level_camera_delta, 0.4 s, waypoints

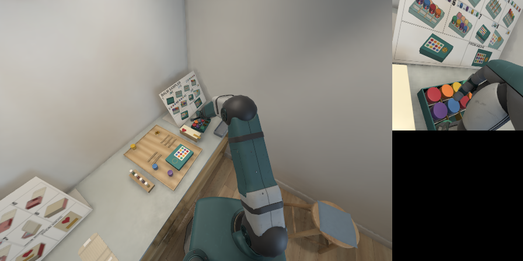R 19 711 650, -5 100 -1, -16 0 99, 25, tips 15 19 125, 16 75 125, 7 44 74. Base. Head 9 51. Camera 815, 0 78 63, 100 0 0

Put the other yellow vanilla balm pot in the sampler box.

R359501450502466495501t500500500i500500500m500500501 B500500500
